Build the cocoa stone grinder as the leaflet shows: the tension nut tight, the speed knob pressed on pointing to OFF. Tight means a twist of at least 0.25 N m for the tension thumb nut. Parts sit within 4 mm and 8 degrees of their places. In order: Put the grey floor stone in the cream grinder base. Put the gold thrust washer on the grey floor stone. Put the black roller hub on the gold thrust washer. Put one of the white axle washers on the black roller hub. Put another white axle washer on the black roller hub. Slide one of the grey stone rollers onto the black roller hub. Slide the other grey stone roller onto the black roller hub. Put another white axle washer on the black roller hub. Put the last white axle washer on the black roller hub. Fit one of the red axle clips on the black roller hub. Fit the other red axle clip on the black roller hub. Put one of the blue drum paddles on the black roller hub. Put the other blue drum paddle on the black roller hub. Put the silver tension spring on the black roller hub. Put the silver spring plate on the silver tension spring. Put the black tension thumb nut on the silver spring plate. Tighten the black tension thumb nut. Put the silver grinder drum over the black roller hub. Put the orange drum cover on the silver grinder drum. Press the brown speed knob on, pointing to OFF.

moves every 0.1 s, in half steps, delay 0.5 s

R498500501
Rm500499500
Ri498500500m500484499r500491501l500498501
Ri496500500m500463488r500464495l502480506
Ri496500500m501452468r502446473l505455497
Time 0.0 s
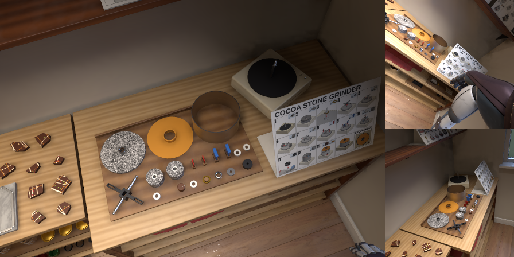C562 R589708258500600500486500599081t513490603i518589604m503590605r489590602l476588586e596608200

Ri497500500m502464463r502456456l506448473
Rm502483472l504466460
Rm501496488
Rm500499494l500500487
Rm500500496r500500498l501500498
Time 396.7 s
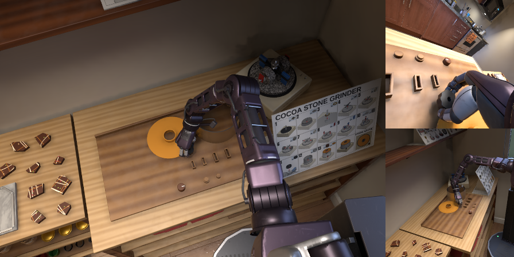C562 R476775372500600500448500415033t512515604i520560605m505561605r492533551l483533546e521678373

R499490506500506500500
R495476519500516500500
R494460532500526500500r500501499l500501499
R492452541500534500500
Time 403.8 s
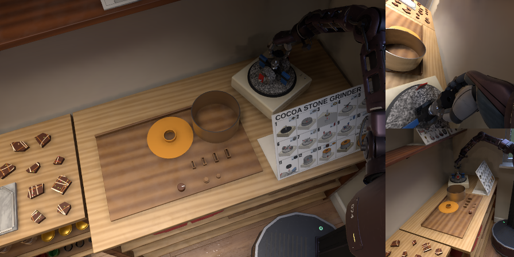C562 R567729451500600498409500541033t513514604i520560605m504560605r492536547l482535542e606645394

R502498496
hold
R500498496
hold
Rt500516497
R500498496
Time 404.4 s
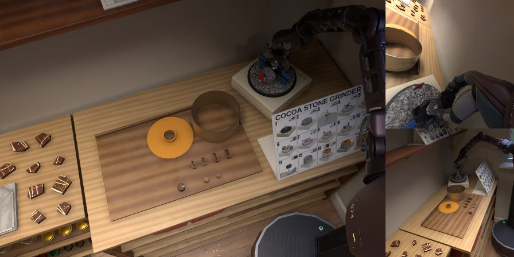C562 R567729452499600498410500543033t513514605i520560605m504560605r492536547l482535542e606645394

R500502496
R500518500
R502536504498498500500
R502530504
R500512500500500500500
hold
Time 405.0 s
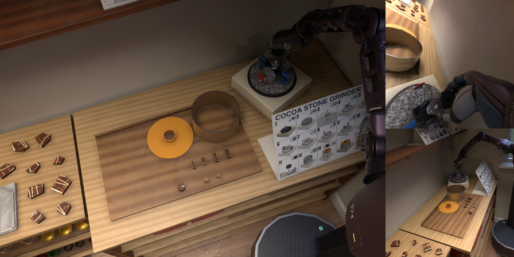C562 R567729451500600498410500543033t513514604i520560605m504560605r492536547l482535542e606645394

hold
hold
R500500498
R498502500498502500500
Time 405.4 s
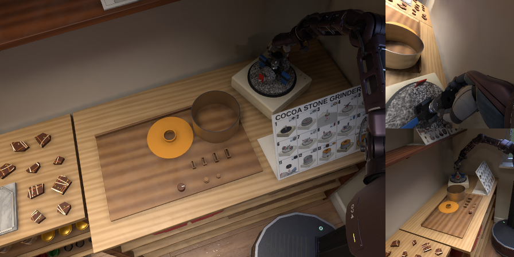C562 R567734452500600497409501542033t512514604i520560605m504560605r492536547l482535542e606650395

R498506500
R498512498
R500514496
R500514498
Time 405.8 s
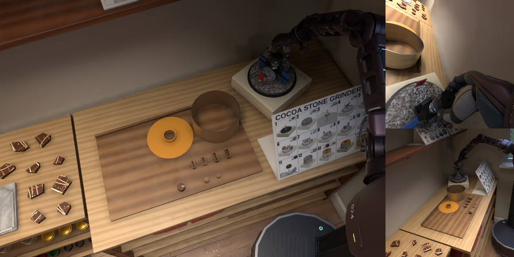C562 R567734452500600498409501542033t512514604i520560605m504560605r492536547l482535542e606650395

R502508498
hold
R500498498
Rt500519496i499490498m500492497
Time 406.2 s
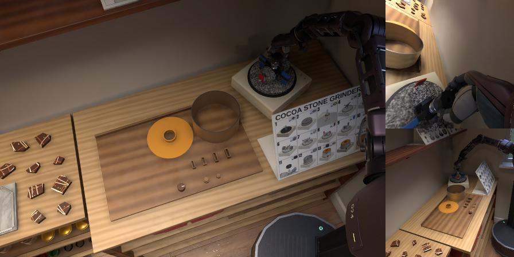C562 R567736453500600497410501543033t512514604i520560605m504560605r492536547l482535542e606652395

Rt500517497i499492499m500493498
R500498498500506500500t500518496i499491498m500492498
R502500498500516500500t501520496i499490498
R502500498500526500500t501522495i498489497m500490497
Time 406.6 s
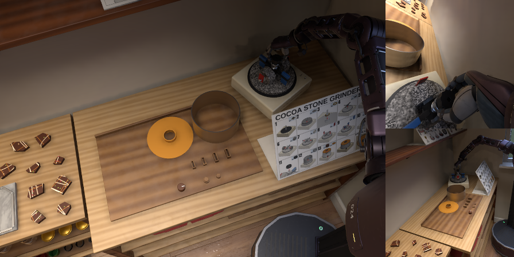C562 R567738453499600497410501543033t513514605i520560605m504560605r492536547l482535542e606654396

R502500498500534500500t502523494i498489497
R502500498500538498500
R502500498500540498500t501520496i499490498m500491497
R500500496500540498500t501516497i499492498m500493498
R500500496500540500500
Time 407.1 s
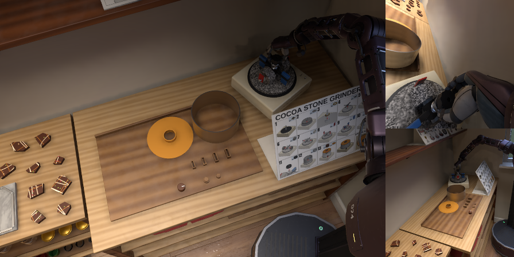C562 R567738453499600497412501547033t512514605i521560605m505560605r492536547l482535542e606653396

R500500496500540500500
R502500496500540500500
R502500498500538500500t502517497
R502500498500538500500i498491498m500492497
